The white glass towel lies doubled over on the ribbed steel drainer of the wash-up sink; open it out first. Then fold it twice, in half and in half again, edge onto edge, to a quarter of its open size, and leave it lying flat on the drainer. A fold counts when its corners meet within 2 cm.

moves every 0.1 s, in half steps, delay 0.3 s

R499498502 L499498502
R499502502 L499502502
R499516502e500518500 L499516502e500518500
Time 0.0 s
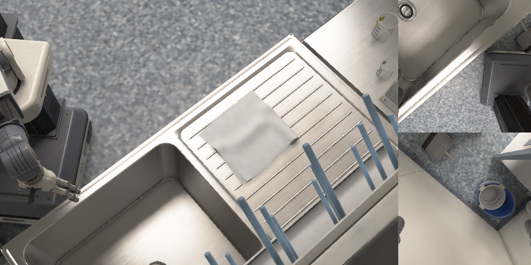C565 R293830315500600500600500490126t500425646i512574647m488574647e287777339 L401830358500600500400500510126t500575645i512426647m488426647e390779378

R499534502e499536502 L499532502e499536502
R499548502e499550502 L499546502e499550502
R499552502e499552502 L499552502e499554502
R499550502e499552502 L498552503e499554502
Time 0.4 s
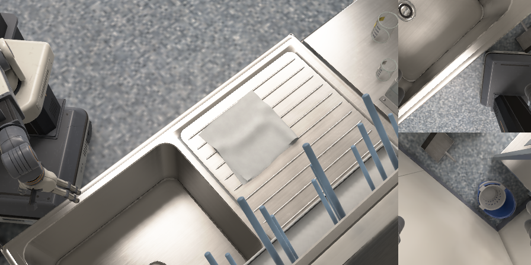C565 R293833315500600500600500490126t500425646i512574647m488574647e287778339 L401833358500600500400500510126t500575645i512426647m488426647e390780378

R499544502e500546500 L499546502e499548502
R499534502e500538500 L499534502e500538500
R499518502 L499516502
hold
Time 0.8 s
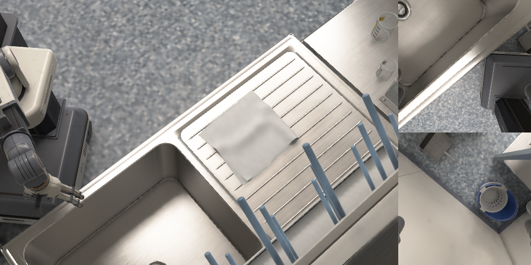C565 R293844315500600500600500490126t500425646i512574647m488574647e287789339 L401844358500600500400500510126t500575645i512426647m488426647e390791378

hold
hold
hold
L513498509498496499500t500498500i500502500m500502500
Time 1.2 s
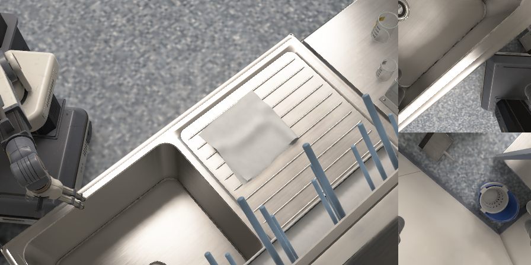C565 R293847315500600500600500490126t500425646i512574647m488574647e287794339 L401847358500600500400500510126t500575645i512426647m488426647e390796378

L531496518496492499500t500490500i500510500m500510500
L558494533494486498500t500488500i500512500m500512500
L580494542491482499500t500489500i500511500m500511500
L593494548489478498500t500492500i500511500m500511500
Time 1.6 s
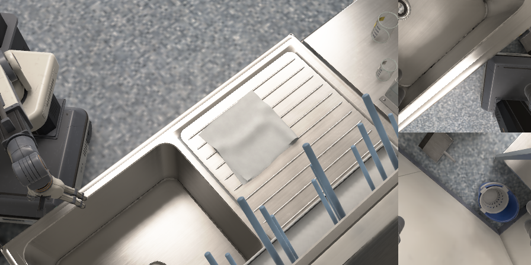C565 R293848315500600500600500490126t500425646i512574647m488574647e287794339 L403847359500600499400500508126t500574646i512427647m488427647e391796378

L598494552488476497500t500493500i500511500m500511500
L599494553489474495500t500494500i500511500m500511500
L601494554491474496500t500494500i500511500m500511500
L602494552491476496500t500494500i500511500m500511500
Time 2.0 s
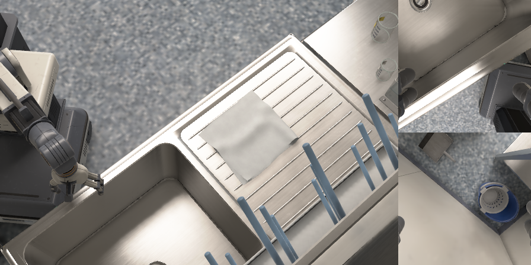C565 R293848315500600500600500490126t500425646i512574647m488574647e287794339 L420847367501600493400501494102t500560646i512442647m488442647e402796387

L600492551489476495500t500493500i500511500m500511500
L599492553489474495500t500492500i500504500m500504500
L599494553488474497500t500491500i500505500m500505500
L600496551489476495500t500491500
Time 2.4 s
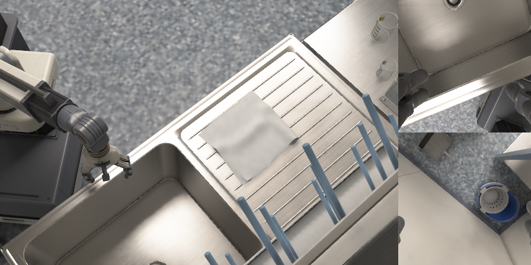C565 R293848315500600500600500490126t500425646i512574647m488574647e287794339 L439846376504599487402501478084t500554646i512453647m488453647e418795399

L599496550491478496500t500501500i500501500m500501500
L600500548492480495500t500496499i500507499m500507499
L602508545493482493500i500501500m500501500
L601514542493484493500i500501500m500501500
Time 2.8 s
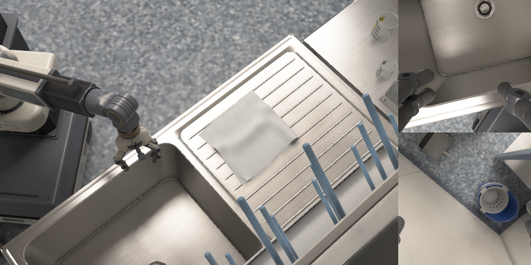C565 R293848315500600500600500490126t500425646i512574647m488574647e287794339 L463845387510597479409501459066t500543646i512461647m488461647e434795410

L601516539494486491500t500496500i500502500m500502500
L601518539494486491500t500498500i500499500m500499500
L602518538492486490500
L602518538492486490500
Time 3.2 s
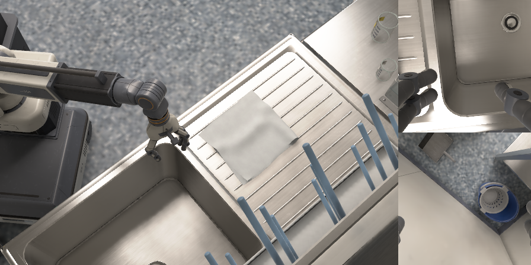C565 R293848315500600500600500490126t500425646i512574647m488574647e287794339 L485847396516596475414501448061t500541645i512463647m488463647e450797418

L602516538495486490500
L601516539495486490500
L599518538494486491500
L587524535495488492500
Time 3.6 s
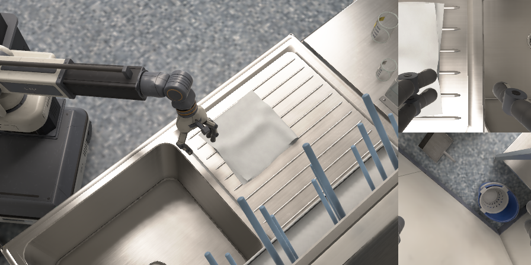C565 R293848315500600500600500490126t500425646i512574647m488574647e287794339 L504851402523593472419502441060t500539645i512463647m488463647e466801426

L571528527497490493500
L542534516497494493500
L521538509
L504532505
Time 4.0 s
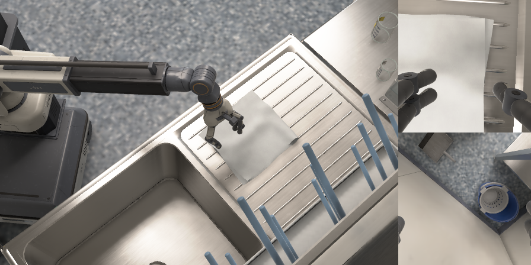C565 R293848315500600500600500490126t500425646i512574647m488574647e287794339 L525856410531591472425504433060t500539645i512462647m488462647e482806432

L499520502
L497508501
hold
hold
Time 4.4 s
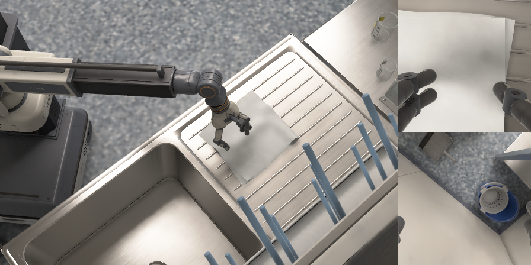C565 R293848315500600500600500490126t500425646i512574647m488574647e287794339 L532864412534590471427505431060t500539645i512462647m488462647e486813434

hold
hold
hold
L496492502
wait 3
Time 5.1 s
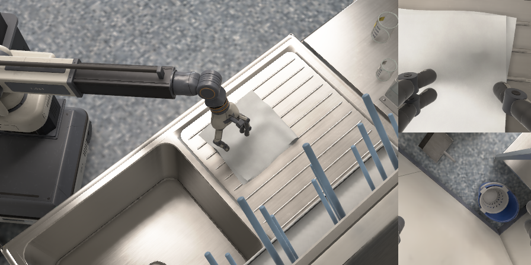C565 R293848315500600500600500490126t500425646i512574647m488574647e287794339 L532865412534590471427506431060t500539645i512462647m488462647e486814434

L494504498
L490512493501500503500
L485522490
L483528489502500501500
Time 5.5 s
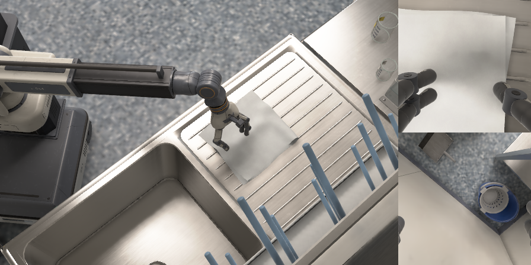C565 R293848315500600500600500490126t500425646i512574647m488574647e287794339 L531865412534590471427506431060t500539645i512462647m488462647e486814434

L487530491
L492524495
L497518498
L497510501
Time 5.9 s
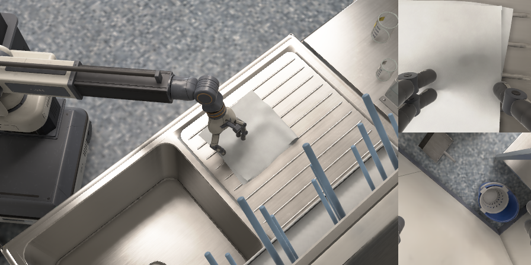C565 R293848315500600500600500490126t500425646i512574647m488574647e287794339 L529871410533590472427505432060t500539645i512462647m488462647e484818432

hold
L499498502
hold
hold
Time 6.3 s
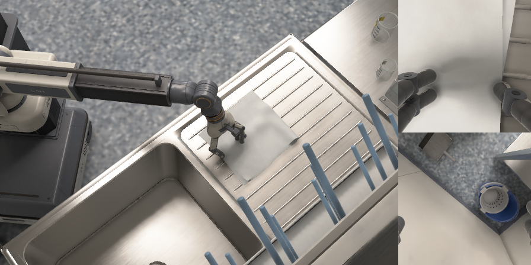C565 R293848315500600500600500490126t500425646i512574647m488574647e287794339 L528874409533590472427505432060t500539645i512462647m488462647e483822432

L497500501t500496500i500504500m500504500
Lt500495500i500505500m500505500
L497500501500502500500
L499500502502504501500t500495500i500505500m500505500
Lt500495500i500505500m500505500
L498500499500502500500i500505500m500505500
L498500499500504500500t500495500i500505500m500505500
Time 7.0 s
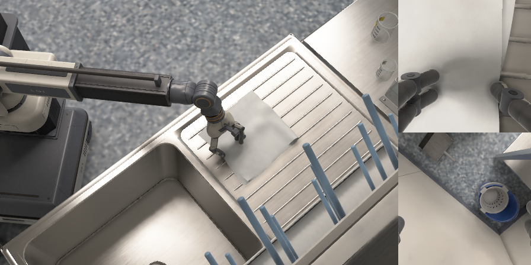C565 R293848315500600500600500490126t500425646i512574647m488574647e287794339 L528874410533590473427506432055t500536645i512465647m488463646e483822432

L498500499501504498500t500495500i500505500m500505500
L497500501501504498500t500495500i500505500m500505500
L497500501500504500500t500495500i500505500m500505500
L497500501500504500500t500495500i500505500m500505500
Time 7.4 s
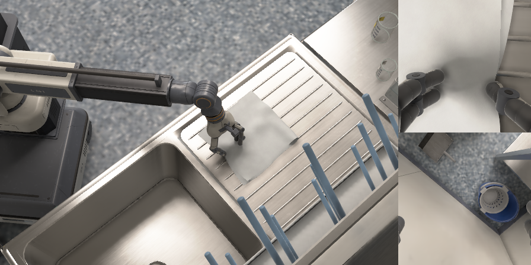C565 R293848315500600500600500490126t500425646i512574647m488574647e287794339 L528874410532591473426507434045t500531645i512471647m488466647e484822431

L500500500501504498500t500495500i500505500m500505500
L498500499t500495500i500505500m500505500
Lt500495500i500505500m500505500
Lt500495500i500505500m500505500
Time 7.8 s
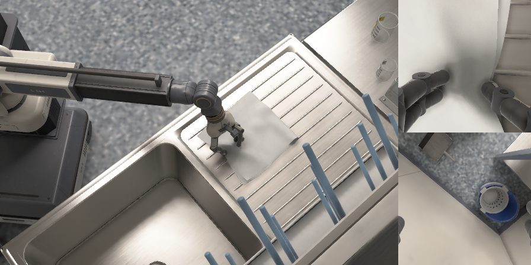C565 R293848315500600500600500490126t500425646i512574647m488574647e287794339 L528874410532591473424508435037t500526645i512476647m488469647e484822432

Lt500495500i500505500m500505500
Lt500495500i500506500m500506500
Lt500495500i500506500
Lt500495500i500506500m500506500
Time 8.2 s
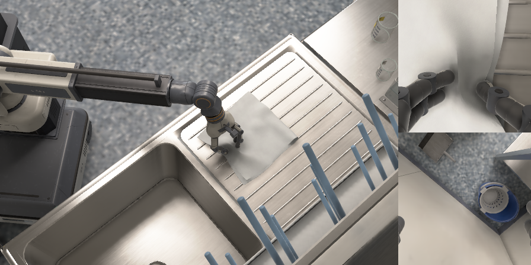C565 R293848315500600500600500490126t500425646i512574647m488574647e287794339 L528874410533590473423509437027t500520645i512482647m488472647e483822431

Lt500495500i500506500m500506500
Lt500495500i500506500
Lt500495500i500506500m500506500
Lt500495500i500507499m500506500
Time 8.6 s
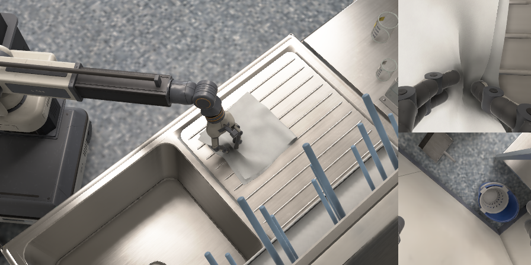C565 R293848315500600500600500490126t500425646i512574647m488574647e287794339 L528874410533590473423509437016t500515646i512488647m488475647e483822431

Lt500494500i500507499m500506500
Lt500493499i500507499m500506500
Lt500492499m500506500
Lt500497498i500503498m500506499
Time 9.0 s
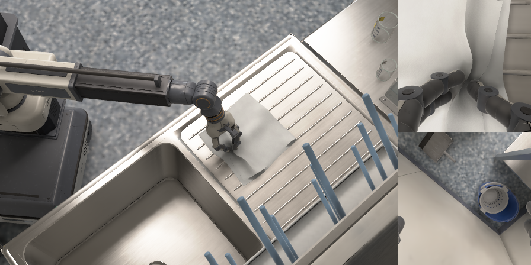C565 R293848315500600500600500490126t500425646i512574647m488574647e287794339 L528874410533590473423509437008t500511646i512493648m488479647e483822431

Lt500495498i500505498m500502499
R499498502 Lt500491496i500508497m500505498
Lt500488495i500510496m500506498
hold
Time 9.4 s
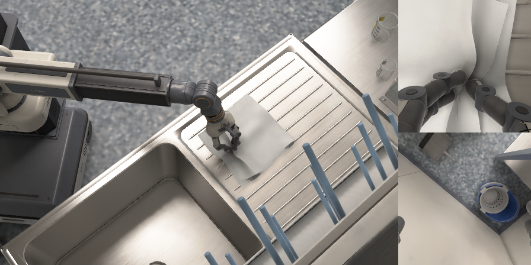C565 R293848315500600500600500490126t500425646i512574647m488574647e287794339 L528874410533590473423509437005t500510647i512494648m488483647e483821431

hold
hold
L497496501
L496486499
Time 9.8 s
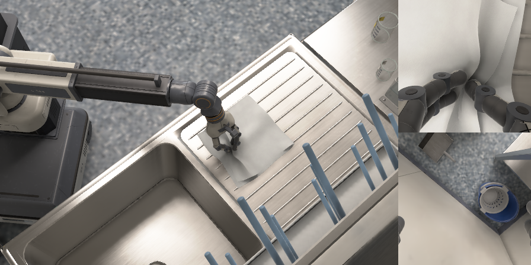C565 R293848315500600500600500490126t500425646i512574647m488574647e287794339 L528874409533590473423509437002t500509647i512494648m488485646e483822431

L495470497
L492456495
L492450495
L491450496
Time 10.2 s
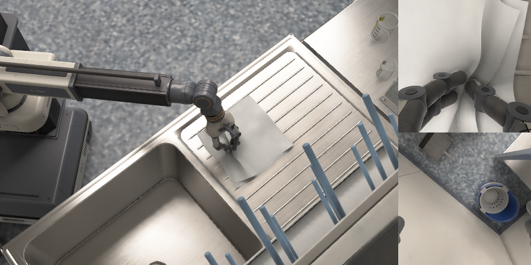C565 R293848315500600500600500490126t500425646i512574647m488574647e287794339 L528873409533590473423509437001t500508647i512494648m488486646e483821431

L494462498
L496474499
L497486501
L497492501
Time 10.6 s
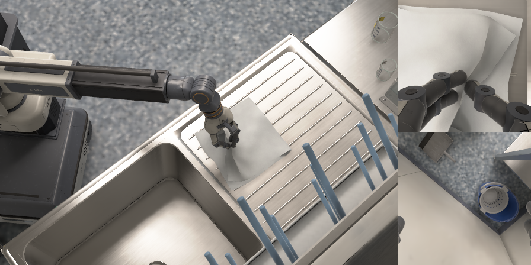C565 R293848315500600500600500490126t500425646i512574647m488574647e287794339 L526864408533590473423509437001t500508647i512494648m488486646e482813430

hold
hold
hold
hold
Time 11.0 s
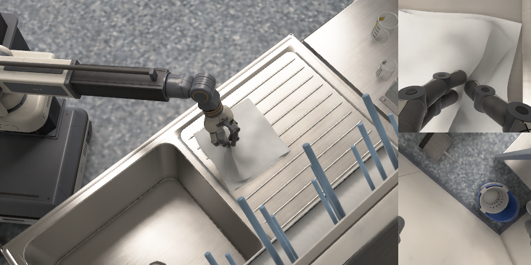C565 R293848315500600500600500490126t500425646i512574647m488574647e287794339 L526862408533590473423509437001t500508647i512494648m488486646e482811430

hold
L492482497498504499500
L485464493498510499500
L477436485497516498500
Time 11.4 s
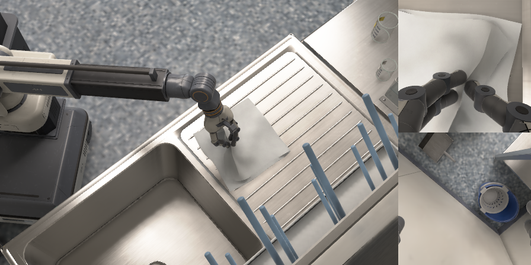C565 R293848315500600500600500490126t500425646i512574647m488574647e287794339 L526862408533590473423509437001t500508647i512494648m488486646e482811430

L469416478496522495500
L456408472496520495500
L446408465498514499500
L436412459500508500500
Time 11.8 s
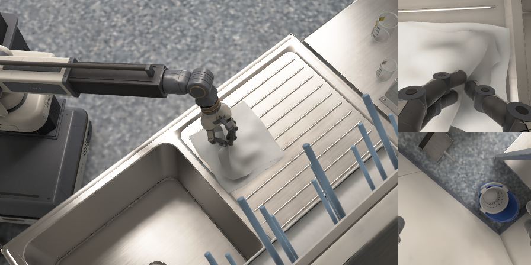C565 R293848315500600500600500490126t500425646i512574647m488574647e287794339 L523853405531590468418509443001t500508647i512494648m488486646e480805430

L431416455502504501500
L426420456502500504500
L427420455502500504500
L428422453
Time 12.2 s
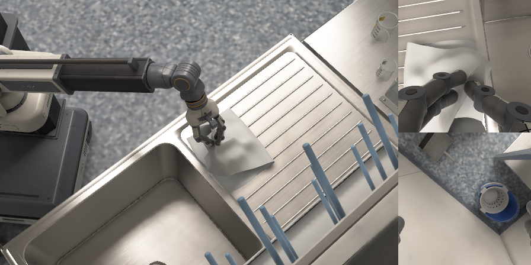C565 R293848315500600500600500490126t500425646i512574647m488574647e287794339 L512835397530589465414510451001t500508647i512494648m488486646e472791426

L426424452502500501500
L422432447
L421440442501500503500
L421448439
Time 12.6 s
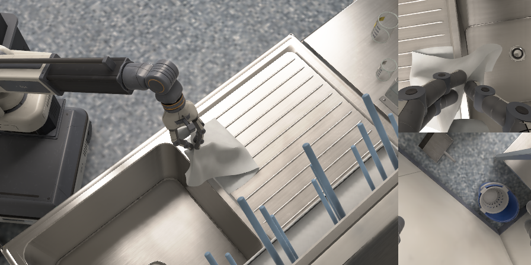C565 R293848315500600500600500490126t500425646i512574647m488574647e287794339 L497819388528590467413509451001t500508647i512494648m488486646e460777418

L418450435
L417452434
L419452433
L419452433
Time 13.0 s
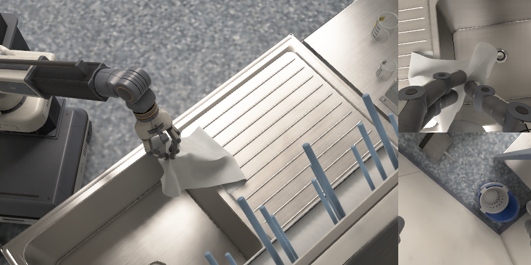C565 R293848315500600500600500490126t500425646i512574647m488574647e287794339 L480807376527590467413508451001t500508647i512494648m488486646e447766407

L422454437
L435462450
L457472467
L497496501
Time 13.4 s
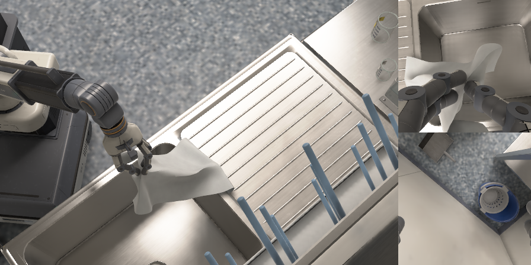C565 R293848315500600500600500490126t500425646i512574647m488574647e287794339 L464798361528590467413508451001t500508647i512494648m488486646e432758395

L534516532
L562532555
L573540564
L572550566
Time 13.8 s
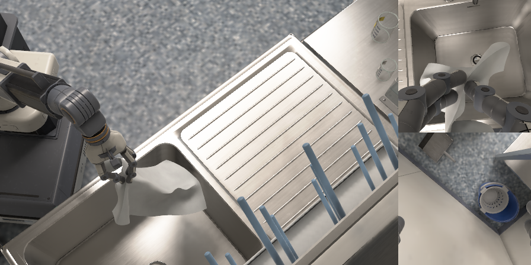C565 R293848315500600500600500490126t500425646i512574647m488574647e287794339 L458795357527590467413508451001t500508647i512494648m488486646e425754389

L566562560
L555574550
L548586543
L541594539
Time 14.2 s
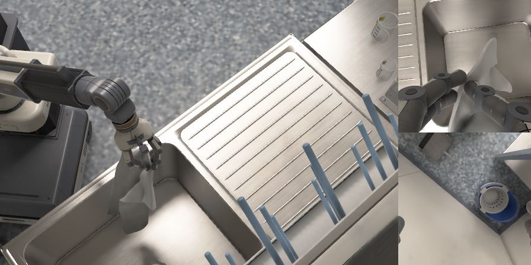C565 R293848315500600500600500490126t500425646i512574647m488574647e287794339 L473805369527590467413508451001t500508647i512494648m488486646e437762399

L541596539
L540596538
L541596536
L538596534
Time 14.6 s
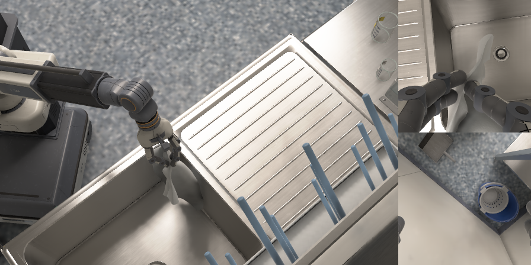C565 R293848315500600500600500490126t500425646i512574647m488574647e287794339 L484824378527590467413508451001t500508647i512494648m488486646e446777407

L533598531
L527596527
L524590522
L515570517
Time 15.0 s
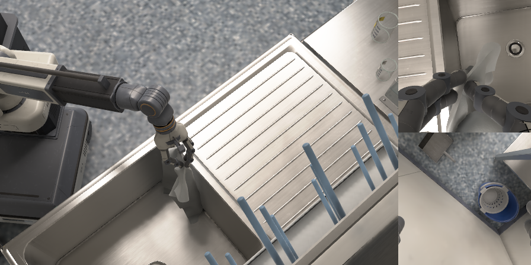C565 R293848315500600500600500490126t500425646i512574647m488574647e287794339 L491842384527590467413508451001t500508647i512494648m488486646e453795414

L510546511
L503520507
hold
hold
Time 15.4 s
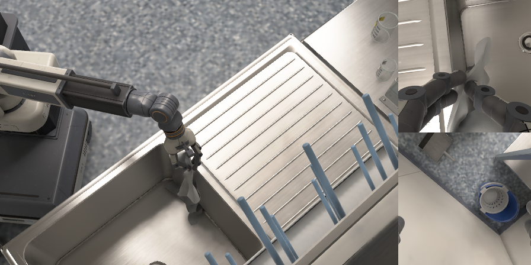C565 R293848315500600500600500490126t500425646i512574647m488574647e287794339 L497862389527590467413508451001t500508647i512494648m488486646e457811418

hold
hold
hold
hold
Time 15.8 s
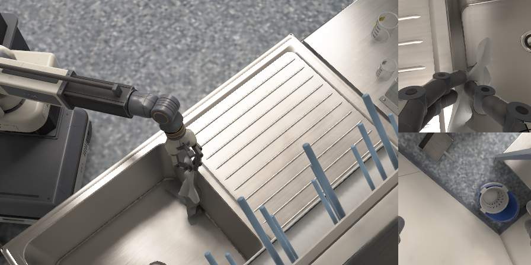C565 R293848315500600500600500490126t500425646i512574647m488574647e287794339 L497864389527590467413508451001t500508647i512494648m488486646e457814418

hold
hold
L506500506
L515504514
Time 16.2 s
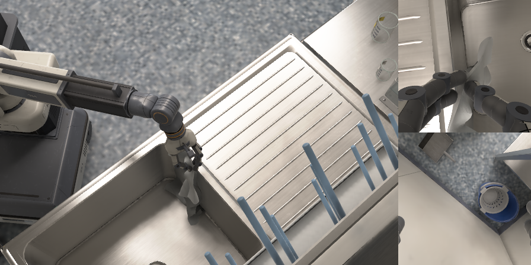C565 R293848315500600500600500490126t500425646i512574647m488574647e287794339 L497864389527590467413508451001t500508647i512494648m488486646e457813418

L527508525
L536512533
L543514540
L547512545
